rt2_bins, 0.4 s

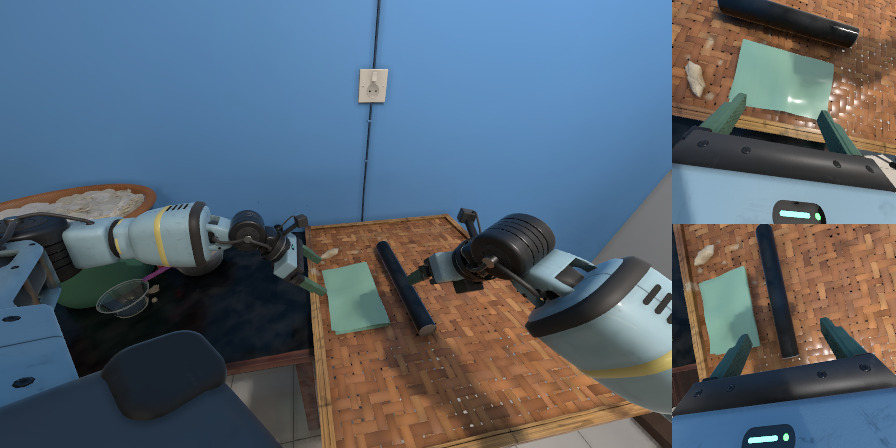R 609 78 171, 38 38 -85, 70 -71 0, 96. L 505 327 116, 48 -48 -74, -70 -71 0, 100. Camera 203 52 538, 67 49 -55, 59 -81 0

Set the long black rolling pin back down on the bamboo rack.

1 128 128 128 128 128 128 33 128 128 128 128 128 128 24
